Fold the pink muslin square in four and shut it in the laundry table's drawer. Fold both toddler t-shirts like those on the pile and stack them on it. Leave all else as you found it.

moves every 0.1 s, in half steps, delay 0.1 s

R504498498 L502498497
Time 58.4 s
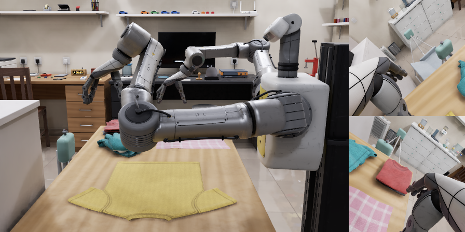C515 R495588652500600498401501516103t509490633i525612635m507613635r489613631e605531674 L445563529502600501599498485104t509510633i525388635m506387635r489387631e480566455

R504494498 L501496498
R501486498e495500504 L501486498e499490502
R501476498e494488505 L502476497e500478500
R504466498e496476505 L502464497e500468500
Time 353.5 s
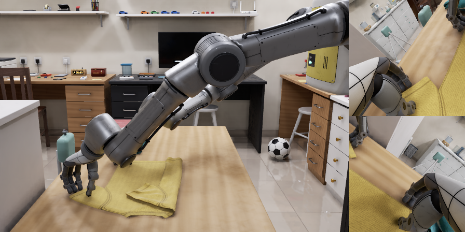C515 R453620536497600498400497506032t515529634i525577636m507577635r489577631e550561592 L436620476499600503582502443032t515472633i525424635m507423635r489422632e528523444

R507510501t500502500i500497499m500499500r500494500 L508504496t500498500i500503499m500501500r500506500
R507510501t500499501i500498500m500499500r500499500 L511504496t500493499i500506499m500503500r500505500e503512490
R507510501t500501501i500495500m500495500r500498500 Lt500489497i499508498m500503499r500504500e506514489
R510508500t500501501m500495500r500496500 L508504496t500490498m500504499r500502500
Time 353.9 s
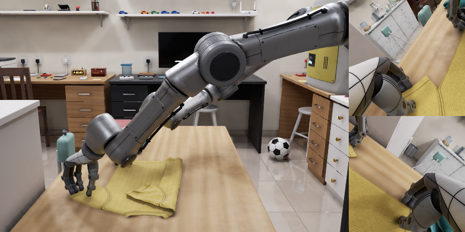C515 R453620536497600498400498506028t515531633i525574635m506576635r489572631e550561592 L436620476499600502582502443026t516469633i525428635m507425635r489428632e528523442

R510508500t500502501i500495500m500495500 L508502496t500493498i500504499m500503499r500502500
R510508500t500501501i500495500m500494500r500495500 L511500496t499496500i500503500m500503500r500503500
Rt500501501i500495500m500495500r500495500 L509500495t499497500
R508508499t500501501i500495500m500495500r500495500 L509500495t499498500i500503500m500503500r500503500
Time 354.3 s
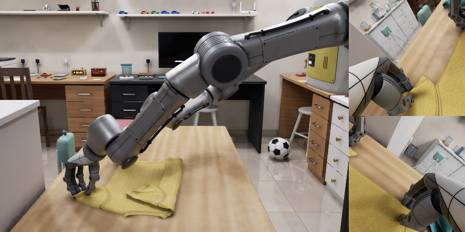C515 R455620536497600498400498506017t516536634i525569635m506569636r489568631e551562593 L437620475499600502582502443011t517459631i524434633m507429634r489431632e528523440

R508508499t500502501i500495500m500494500r500495500 L508500496t499498500i500503500m500503500r500503500
R508508499t500502501i500495500r500495500 L508500496t499498500i500503500m500503500r500503500
R508508499t500502501i500494500m500494500r500495500 L508498496t499498500i500503500m500503500
Rt500503501i500494500m500494500r500495500 Lt499498499i500503499r500502500
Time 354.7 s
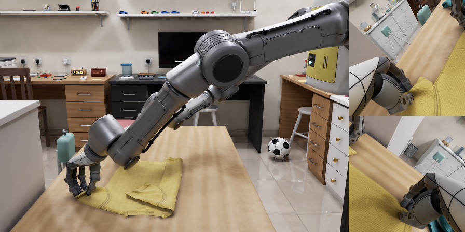C515 R455620536497600498400497506007t517540634i525563636m506563636r489562631e551562594 L438620475499600502582502443004t518456631i524437634m507432634r489435632e528522438

Rt501504500i500494499m500494499r500495500 Lt499497499i500504499m500503499r500503500
Rt501505500i500493499m500494499r500495500 Lt499497499
R504508501t501506499i500494499m500494499r500495500 Lt499497499
Rt500501499m500494499r500496500 L504496498t499497499m500502500
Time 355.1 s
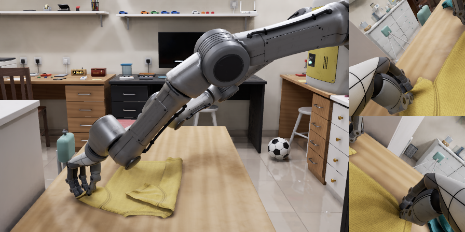C515 R456620536497600498400497506000t517543635i525557636m507557636r489556631e551562594 L439620474499600503582502443002t518455631i525439634m507435634r489438632e528522437

R502506501t501506499i499497499m500497499 Lt499497499
R504502501t501512497i498494498m499496498 L506492499t499496499i499503499
R507498501t502518494i497492497m499495497 L507486501t499496499r500501500
R507492501t502519493i497490496 L510480497t499496499i499504499m500501500
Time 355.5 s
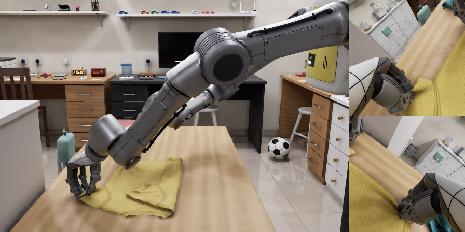C515 R456620536497600498400497506000t517543635i526556636m507556636r489552631e551562594 L439620474499600503582502443001t518455631i524439634m507436634r489438632e528521436

R506486499t502518493m500494497 L511476496t499496499
R504484501t502517494 L511478496t499496499m500502500r500501500
R504486501t502517494 L510484497t500495499i500505499
Rt502517494 Lt500495499r500501500
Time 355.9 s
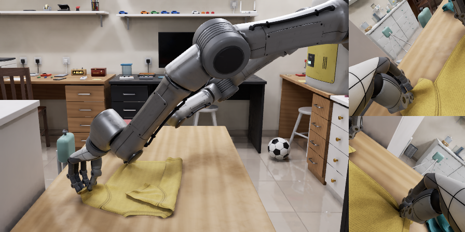C515 R457618536497600498400497506000t518545635i525556636m507555636r489552631e552562595 L440616474499600503582503443000t518455631i524439634m507437634r489439632e528516433

Rt502517494 L504496501t500495498m500502499r500501500
Rt502517494 Lt500494498i499506498r500502500
Rt502517494 Lt500494498m500502499
Rt502517494 Lt500494498
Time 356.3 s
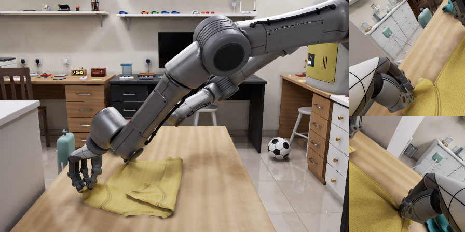C515 R457617536497600498400497506000t518545635i525556636m507555636r489552631e552562596 L440615474499600503582502443000t518455632i525440635m507438634r489441632e528515432

Rt502517494 Lt500494498
Rt502517494 L504498498t500494498
Rt502517494 L502498497t500494498
Rt502517494 Lt500494498m500502500
Rt502517494 Lt500493498
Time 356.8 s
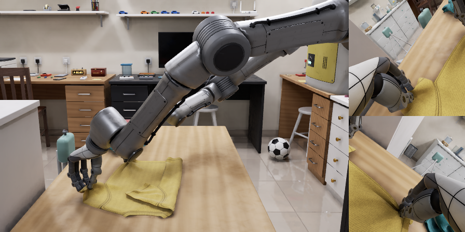C515 R457617536497600498400497506000t518545635i525556636m507555636r489552631e552562596 L440615473499600503582502443000t518454632i525439635m507438634r489442632e528515432

Rt502517494 Lt500493498
Rt502517494 Lt500493498i499507498r500501500
Rt502517494 Lt500493498m500503499
R503496500t502517494i498489496 L508494499500498500500t500493497
R506494499500500503500t502517494 L514488498502494501500t500492497i499508497r500501500
R507492501501500506500t501514494 L518480496502490504500t500492497
R509494502499500507500t501514494 L524474496502488504500t500492497
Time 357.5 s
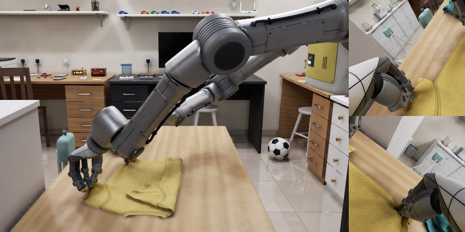C515 R457617536497600498400497506000t518548635i525555636m507555636r489552631e552562596 L441614473499600503583503444000t518454632i525440635m507439634r489443632e528514430

R508492499499500507500t501515494 L526472495502486504500t500492497
R508492499499500507500t501515494m499494497 L527474498502484504500t500492497
R510494500501500508500t501515494 L527476498502484504500t500492497
R512494501501500508500t501515494 L530478498504484505500t500492497
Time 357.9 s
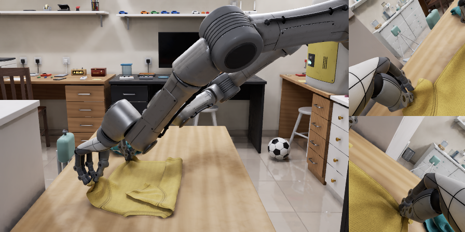C515 R458615536491600498401492506000t518547634i526555636m507555636r489552631e554563598 L445609472495600504588506454000t518454632i525440635m507439634r489444632e531511419

R512494501501500508500t501515494 L531478499504482505500t500492497
R511492499500500510500t501514495 L532482497502480504500t500492497
R513494500500500510500t501514495 L533482500502480504500t500492497
R514496501501500511500t501514495 L536484500504478505500t500492497
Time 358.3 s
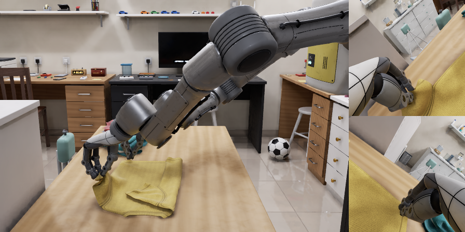C515 R460614536485599499401485506000t518548634i526556636m506552635r489552631e556566599 L451604472490599505593511466000t518454632i525440635m507439634r489444632e535512410

R514496501500500513500t500499500i499498499m500503501r500502500 L537484501502476507500t500492497
R516496499500500513500t500498500i499499499r500504500e512508507 L538488500502474507500t500492497
R516498499500500513500t500499500i499498499m500502500r500503500 L537492501501476506500t500492497e504508495
R513498500500500513500t501506498i498495498m500499499 L536494503499476507500t500492497
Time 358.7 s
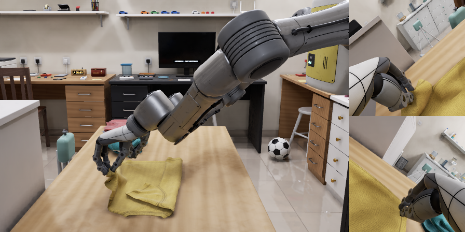C515 R462613536476597499403476506000t518546635i526556636m506554635r489553631e560568601 L459601472485599504597516483000t518454632i525440635m507439634r489444632e539515404

R514500501500500513500t501510497i498493498m500498499 L534496501498478509500t500492497
R514500501500500513500t501510496 L536502500500478510500t500492497
R516500499500500513500t501508497i499494497 L537506498500480510500t500492497
R516502499501500511500t500505498i499495498m500499500 L537510498500480510500t500492497
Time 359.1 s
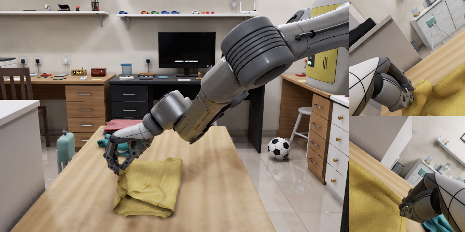C515 R465612536467594499406467506000t518547634i525556636m506554635r489555631e564571603 L466601472478598502598522500000t518454632i525440635m507439634r489444632e540518402

R514502498501500511500t501508497i498494497m500498499 L536512500499480512500t500492497
R513504500500500513500t501510497i498492498 L536514503497480513500t500492497e501532516
R513504500500500513500t501510497 L534514501497482513500t500492497
R513504500501500511500t501509497i498493497 L533514503496484512500t500492497
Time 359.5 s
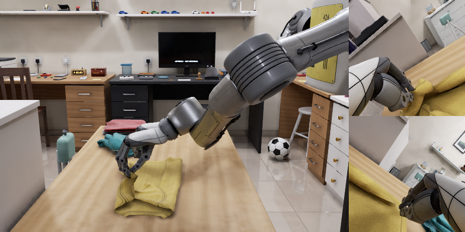C515 R467613535459591500409459505000t518547634i525557636m506553635r489555631e568574603 L473603472470595498594530514000t518454632i525440635m507440634r489444632e541525403

R513504500501500511500t500503499i499496498m501500500 L532516502497484510500t500492497
R513504500500500513500t500502499i499497499 L530516501497484513500t500492497
R513502500500500513500t500504499 L532518502496486512500t500492497
R514504498500500510500t500504499i500499499m500501500 L530520501495486514500t500492497
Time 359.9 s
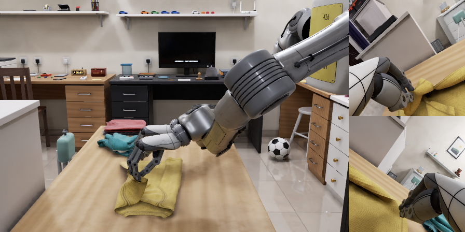C515 R469613535451587501413451505000t518545635i525554636m507553635r489555631e571576603 L479606472462592492589539525000t518454632i525440635m507440634r489444632e542533406

R514504498500500510500t501505498m499500500 L529522502495486514500t500492497e503540528
R511502499500500510500t500504499m499500500 L526524502495488514500t500492497e502536530
R508502499500500510500 L520518503494490511500t500492497
R507502501501500508500t501506498i499499499 L518514504497492508500t500492497
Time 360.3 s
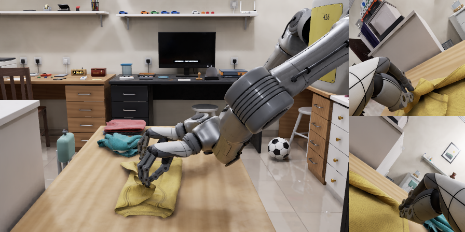C515 R472614535445584501417445505000t517545635i525554635m506554635r489555631e574578603 L484611472454588485582548531000t518454632i525440635m507440634r489444632e544541411

R506500499t501503499i499500500m500501500 L512508501498494506500t500492497
Rt501504499 Lt500492497
R503498500t501508498i499497499m500499500 Lt500492497
Rt501509497 Lt500492497
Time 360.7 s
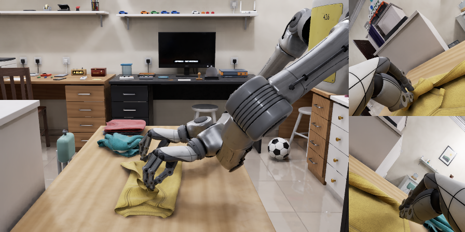C515 R472614535442581501419442505000t517544635i524554636m506554635r489555631e575579603 L486613473451585481578552534000t518454632i525440635m507440634r489444632e544545414

R502498501t501507498i500498499m500499500 Lt500492497
Rt501504499i500499499 Lt500492497
Rt501505499 Lt500492497
Rt501504499 L500498500t500492497
R500498500t501504499m500501500 L498498499t500492497
Rt501503499i500501500 Lt500492497
R502498501 Lt500492497
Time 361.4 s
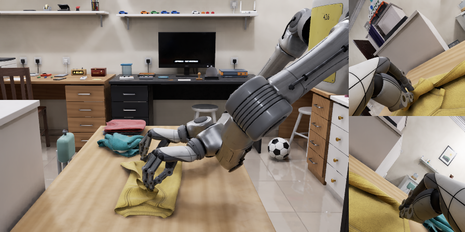C515 R472615535442581501419442505000t517544635i525554635m506554635r489555631e575579603 L486613473452585481578552534000t518454632i525440635m507440634r489444632e544545414

Rt501505499i500500499 Lt500492497
Rt501507498i500499499m500499500 Lt500492497
Lt500492497
Rt501504499i500501500m501500500 Lt500492497
Rt500502499 Lt500492497
Lt500492497
Rt501504499 Lt500492497
Rt501507498i500499499m499499500 Lt500492497
Rt501508498 Lt500492497
Rt501505499 Lt500492497
Rt501504499i500501500m500501500 Lt500492497
Rt500502499 Lt500492497
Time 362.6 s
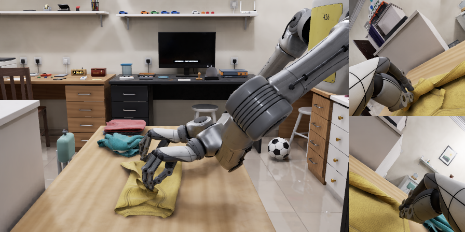C515 R472615535442581501419442505000t517543635i525553635m506555635r489555631e576579603 L486613472452585481578552534000t518454632i525440635m507440634r489444632e544545414

Lt500492497
Rt501505499i500500499m500499500 Lt500492497
Rt501509497i500498499m500498499 Lt500492497
Ri500499499 Lt500492497
Rt501504499i500501500m501500500 Lt500492497
Rt501505499i499500500m501500500 Lt500492497
Rt501507498m500499500 Lt500492497
Rt501505499m499500500 Lt500492497
Lt500492497
Rt501505498i500499499 Lt500492497
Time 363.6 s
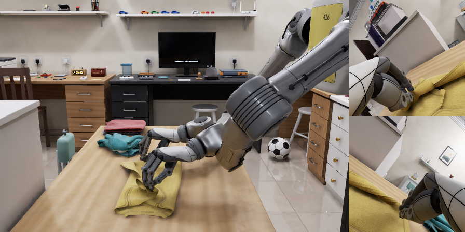C515 R472615535442581501419442505000t517544635i524554636m507554635r489555631e576579603 L486613472452585481578552534000t518454632i525440635m507440634r489444632e544545414

Rt501505499 Lt500492497
Rt501505498 Lt500492497
Rt501507498i500499499m500499499 Lt500492497
Rt501506499i500500499 Lt500492497
Rt501507498i500499499 Lt500492497
Rt501506498i500500499 Lt500492497
Rt501503499i500501500m500501501 Lt500492497
Rt501505499i500500499m500500501 Lt500492497
Rt501506498 Lt500492497
Rt501505499i500501500 Lt500492497
Rt501503499m500501500 Lt500492497
Lt500492497
Lt500492497
Rt501506498m500499499 Lt500492497
Rt501507498i500500499 Lt500492497
Rt501507498 Lt500492497
Rt501509498i500498499m500499500 Lt500492497
Rt501508498i500499499 Lt500492497
Rt501506498i500500499 Lt500492497
Rt500502499i500502500m500501500 Lt500492497
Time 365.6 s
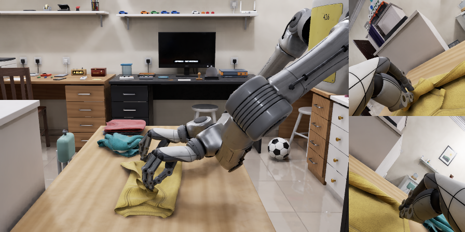C515 R472615535442581501419442505000t517544635i525553635m506554635r489555631e576579603 L486613472452585481578552534000t518454632i525440635m507440634r489444632e544545414

Lt500492497
Rt501505499i500501500m501500500 Lt500492497
R500496500t501508498i500499500m500499500 Lt500492497
R495488496499498492500t501505498i501504501m500501500r500502500e481486505 Lt500492497
R491478493500494480500t501504499i500501500m499500500r500501500 Lt500492497
R487470490501492470500t500498499i500505500m500504500r500504500 Lt500492497
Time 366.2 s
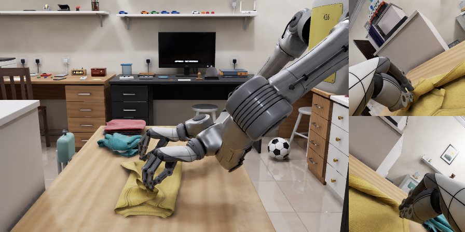C515 R471613535445584500416445504000t517544635i525555636m506555635r489556631e574578603 L486613472452585481578552534000t518454632i525440635m507440634r489444632e544545414

R485466486500490464500t500501500m500501500r500501500 Lt500492497
R485470483500488464500t500498499i500506500m501504500r500504500 Lt500492497
R482476481500488464500t500501500i501505501m500501500r500501500 Lt500492497
R480486480501490463500t500497500i500504499m500504500r500503500 Lt500492497
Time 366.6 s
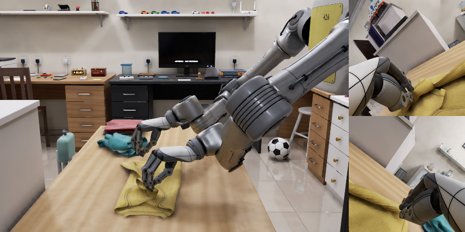C515 R469609531468595497405468497000t517543635i524557636m507558635r489559631e565571605 L486613472451585481578552534000t518454632i525440635m507440634r489444632e544545414

R476490479503492464500t500499500i500501499m500501500r500501500e437448476 Lt500492497
R473494476503490464500t499496500i500503499m500504500r500504500e436446468 Lt500492497
R468494473504490465500t500499500i500501500m500501500r500501500e436446455 Lt500492497
R467496471504490465500t499496500i500504500m500503500r500503500e437446444 Lt500492497
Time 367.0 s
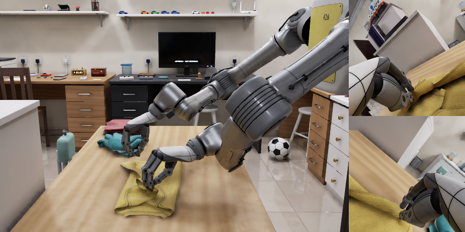C515 R464609526494600497401494490004t517540635i525560635m506561635r489562631e553561600 L486613472452585481578552534000t518454632i525440635m507440634r489444632e544545414

R465498470504492465500t500499500i500501500m500501500r500501500 Lt500492497
R469498471505494468500t499496500i500504500m500504500r500504500 L502498501t500492497
R472496473505494471500t500499500i500501500m500501500r500501500 Lt500492497
R480496480504494475500t499496500i500504500m500504500r500504500 Lt500492497
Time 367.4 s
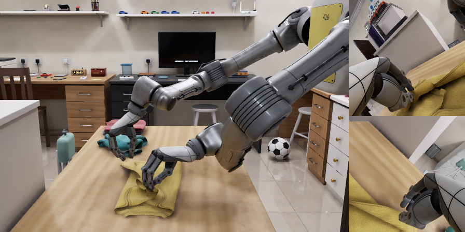C515 R457610520519598501403519484010t516537635i525564635m506564635r489565631e541550587 L486613473452585481578552534000t518454632i525440635m507440634r489444632e544545414

R487496485503496480500t499494499i500506500m500506500r500506500 Lt500492497
R493504489504498482500t499491499i500510500m500509500r500509500 Lt500492497
R497514490502500484500t498490499i500511500m500510500r500511500 Lt500492497
R502526494504500485500t498490500i500510500m500510500r500510500 Lt500492497
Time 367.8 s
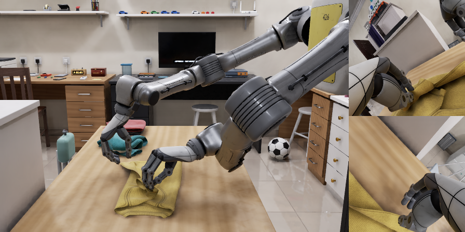C515 R455611517535594505408535482025t515530634i525572635m506572635r489572631e535543574 L486613473452585481578552534000t518454632i525440635m507440634r489444632e544545414

R504532495503500487500 Lt500492497
R502528497503500490500 Lt500492497
R504520498502500494500 Lt500492497
R510510503502500497500 Lt500492497
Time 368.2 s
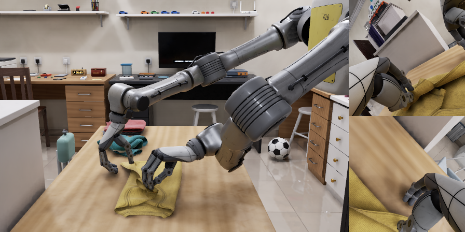C515 R455618515544590506412544483041t514522634i525580635m506580635r489580631e534541561 L486613472452585481578552534000t518454632i525440635m507440634r489444632e544545414

R518500509501500498500 Lt500492497
R527496514 Lt500492497
R532496517 Lt500492497
R529498518500500497500 Lt500492497
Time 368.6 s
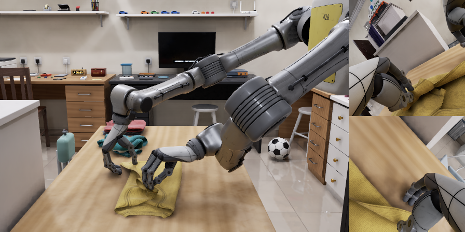C515 R459619517545589507412545483042t514522634i525579635m506580635r489581631e535543564 L486613472452585481578552534000t518454632i525440635m507440634r489444632e544545414

R524500518 Lt500492497
R515498519 Lt500492497
R506498525500498500500 Lt500492497
R500496526e497492513 Lt500492497
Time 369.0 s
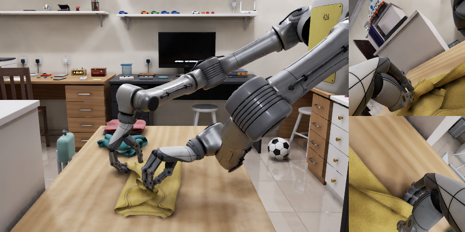C515 R463619521546589507413546483042t514522634i525579635m506580635r489581631e536546572 L486613472452585481578552534000t518454632i525440635m507440634r489444632e544545414

R500496526500496500500 Lt500492497
R500496520 Lt500492497
R501498516500498500500t500502500i500499500m500499500r500499500 Lt500492497
R501496508500498500500i500501500m500500501r500496500 Lt500492497
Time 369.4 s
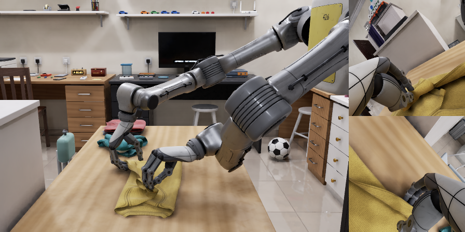C515 R462618526545589508413546481042t514522634i525579635m506580635r489581631e536545576 L486613473452585481578552534000t518454632i525440635m507440634r489444632e544545414

R500494503t500506499i500498500m500499500r500494500 Lt500492497
R497494500t500501500i500500501m500499500r500499500 Lt500492497
R496494499t500503500i500496500m500495499r500498500 Lt500492497
R496494499t500502501i500495500m500495500r500496500 Lt500492497
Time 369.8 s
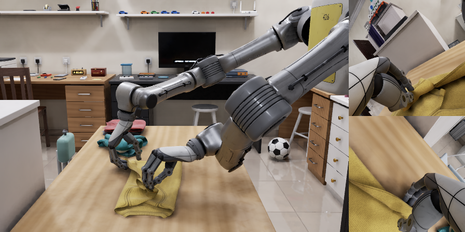C515 R461618526545589508413546481037t514525634i525579636m506579635r489577631e536545576 L486613473452585481578552534000t518454632i525440635m507440634r489444632e544545414

R497496500t501504501i500493500m500494500r500495500 Lt500492497
R497496500t501507500i500495500m500493500r500495500 Lt500492497
R497496500499500502500i500494500r500495500 Lt500492497
R499496502499500504500t501505500i500494500m500495500r500495500 Lt500492497
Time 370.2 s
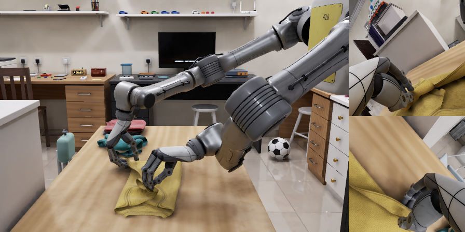C515 R460617526545589508413546481024t515531634i525571636m506571635r489571631e536544575 L486613473452585481578552534000t518454632i525440635m507440634r489444632e544545414

R499496502499500504500t501504500i500494500m500495500r500495500 Lt500492497
Rt501504500i500494500m500495500r500495500 Lt500492497
R500496500499500502500t501504500i500494500m500495500r500495500 Lt500492497
Rt501504500i500494500m500495500r500495500 Lt500492497
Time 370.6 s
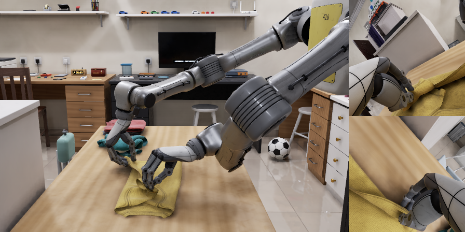C515 R459617526543590508412544480012t516536634i525564636m506565635r489565631e536544575 L486613473452585481578552534000t518454632i525440635m507440634r489444632e544545414

R502498501t501504500i500494500m500495500r500495500 Lt500492497
Rt501504500i500494500m500495500r500495500 Lt500492497
Rt501504500i500493499m500495500r500495500 Lt500492497
Rt501505500i500493499m500495500r500494500 Lt500492497
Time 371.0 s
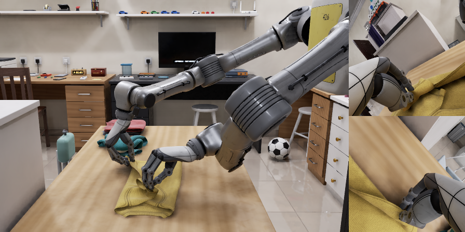C515 R459617526543590508412544480001t517540634i525557636m506559635r489558632e536544575 L486613472452585481578552534000t518454632i525440635m507440634r489444632e544545414

Rt501505500i500495499m500495500r500494500 Lt500492497
Rt501506500m500494500 Lt500492497
Rt501505499m500498499 Lt500492497
Rt501512496i498493497m500496497 Lt500492497
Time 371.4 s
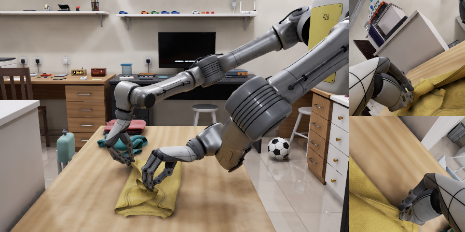C515 R459617526543590508412544480000t517540636i526555636m507555637r489552632e536544575 L486613472452585481578552534000t518454632i525440635m507440634r489444632e544545414

Rt502518494i497490496m499494496 Lt500492497
R504498501t502520493i496489496m499493497 Lt500492497
Rt502519493 Lt500492497
Rt502519493 Lt500492497
Rt502519493i497488495 Lt500492497
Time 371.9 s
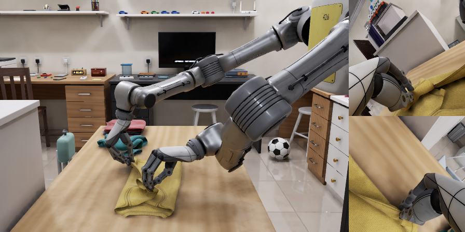C515 R459617526543590508412544480000t517542635i525555636m506554636r489552632e536544576 L486613473452585481578552534000t518454632i525440635m507440634r489444632e544545414

Rt502519493 Lt500492497
Rt502519493 Lt500492497
Rt502519493 Lt500492497
R506496502500500503500t502518494i498489496m500495497 Lt500492497
R508496503499502504500t501510496i499496498m500500498r500504500 Lt500492497
R510496503498502506500t501505498i499500499m500502499r500505500 Lt500492497
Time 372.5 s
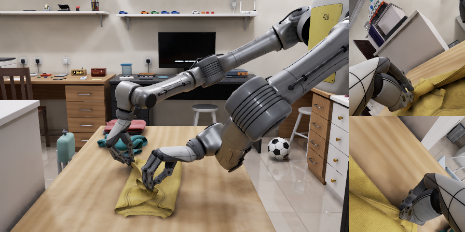C515 R459617526542590508412543480000t517542635i526554636m506554636r489552632e536544576 L486613472452585481578552534000t518454632i525440635m507440634r489444632e544545414

R510496503497502508500t500498499i499507500m500507500r500509500 Lt500492497
R510496503498504509500t500503499i500505500m500503500r500504500 Lt500492497
R510498503498504509500t500499500i500510500m500505501r500505500 Lt500492497
R509498502498504509500t499495500i500508499m500506500r500506500 Lt500492497
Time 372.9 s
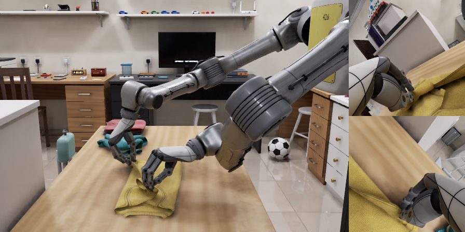C515 R460616526537593505409537482000t517542634i525558636m506559635r489559631e538547582 L486613473452585481578552534000t518454632i525440635m507440634r489444632e544545414

R508502506497504510500t498491500i500509500m500509500r500509500 Lt500492497
R506504505499504512500t499492500r500508500 Lt500492497
R508506503497504513500m500504500 Lt500492497
R508508503497504513500 Lt500492497
